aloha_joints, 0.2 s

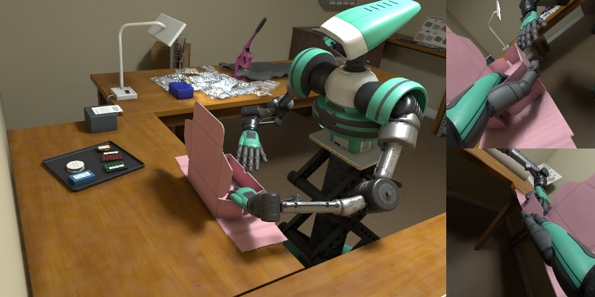R joints -1 39 -12 136 57 -60 -24, 374 -85 829, 15 23 -96, 50 82 27, 29, tips 56 104 74, 27 143 97, 5 153 102, -18 145 97, -41 123 84. L joints 50 29 -32 68 99 -87 -79, 531 122 815, -7 -37 -93, 7 93 -37, 10, tips 87 -75 73, 22 -98 125, 9 -102 125, -13 -97 122, -33 -90 109. Torso joints 214. Base. Camera 1094 913 1525, -45 -77 -46, -88 47 8
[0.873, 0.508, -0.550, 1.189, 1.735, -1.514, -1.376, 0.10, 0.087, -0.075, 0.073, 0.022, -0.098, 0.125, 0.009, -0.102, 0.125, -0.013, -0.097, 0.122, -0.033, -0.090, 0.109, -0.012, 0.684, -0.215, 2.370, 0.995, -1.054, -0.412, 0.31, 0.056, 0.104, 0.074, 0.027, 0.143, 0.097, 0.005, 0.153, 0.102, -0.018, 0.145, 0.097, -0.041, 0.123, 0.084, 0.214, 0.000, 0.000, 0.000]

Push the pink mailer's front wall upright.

[0.885, 0.496, -0.577, 1.162, 1.705, -1.516, -1.363, 0.00, 0.074, -0.089, 0.068, 0.020, -0.094, 0.125, 0.011, -0.086, 0.126, -0.013, -0.097, 0.122, -0.033, -0.091, 0.108, 0.000, 0.682, -0.218, 2.361, 0.999, -1.061, -0.409, 0.31, 0.056, 0.104, 0.074, 0.027, 0.143, 0.097, 0.004, 0.153, 0.102, -0.018, 0.145, 0.098, -0.042, 0.123, 0.085, 0.214, 0.000, 0.000, 0.000]
